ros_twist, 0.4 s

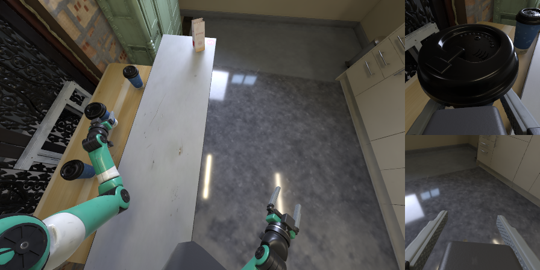R 412 -258 917, 87 -12 -47, -14 -99 0, 80. L 216 654 873, 39 77 -50, 89 -45 0, 68. Base. Camera 245 33 1500, 29 22 -93, 60 -80 0

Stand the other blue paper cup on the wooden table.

right_twist: {linear: {x: 0.000, y: 0.000, z: 0.000}, angular: {x: 0.00, y: 0.00, z: 0.00}}
right_gripper: {position: 0.080}
left_twist: {linear: {x: -0.088, y: 0.084, z: -0.057}, angular: {x: 0.01, y: 0.01, z: 0.23}}
left_gripper: {position: 0.064}
cmd_vel: {linear: {x: 0.000, y: 0.000}, angular: {z: 0.000}}
